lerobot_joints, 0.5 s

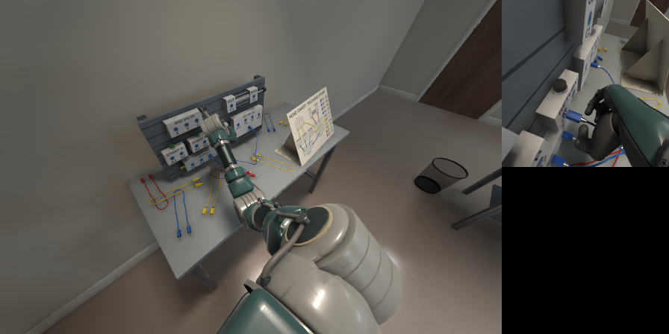R joints 35 15 17 79 -24 -85 82, 627 -473 918, 46 2 -89, -14 -99 -9, 9, tips 17 30 106, 18 63 107, 6 44 65, -10 43 57, -22 41 52. Torso joints 728. Base. Head -50 48. Camera 104 -65 1448, 43 -51 -74, -77 -64 0
{"j1.pos": 35.0, "j2.pos": 14.8, "j3.pos": 17.4, "j4.pos": 79.1, "j5.pos": -24.1, "j6.pos": -85.1, "j7.pos": 81.5, "grip.pos": 9, "thumb_x.pos": 17.2, "thumb_y.pos": 29.7, "thumb_z.pos": 105.9, "index_x.pos": 18.2, "index_y.pos": 62.8, "index_z.pos": 107.1, "middle_x.pos": 6.2, "middle_y.pos": 44.2, "middle_z.pos": 65.0, "ring_x.pos": -9.8, "ring_y.pos": 42.9, "ring_z.pos": 57.1, "little_x.pos": -22.1, "little_y.pos": 41.1, "little_z.pos": 52.1, "t1.pos": 728.2, "forward.pos": 0.0, "left.pos": 0.0, "turn_left.pos": 0.0, "pan.pos": -50.1, "tilt.pos": 47.9}

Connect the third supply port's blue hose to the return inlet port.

{"j1.pos": 34.9, "j2.pos": 14.8, "j3.pos": 17.5, "j4.pos": 79.2, "j5.pos": -24.0, "j6.pos": -85.2, "j7.pos": 81.4, "grip.pos": 0, "thumb_x.pos": 17.3, "thumb_y.pos": 34.9, "thumb_z.pos": 106.5, "index_x.pos": 18.8, "index_y.pos": 57.0, "index_z.pos": 108.2, "middle_x.pos": 6.2, "middle_y.pos": 43.2, "middle_z.pos": 74.0, "ring_x.pos": -9.8, "ring_y.pos": 39.9, "ring_z.pos": 66.1, "little_x.pos": -21.1, "little_y.pos": 39.1, "little_z.pos": 59.1, "t1.pos": 728.2, "forward.pos": 0.0, "left.pos": 0.0, "turn_left.pos": 0.0, "pan.pos": -49.9, "tilt.pos": 47.9}
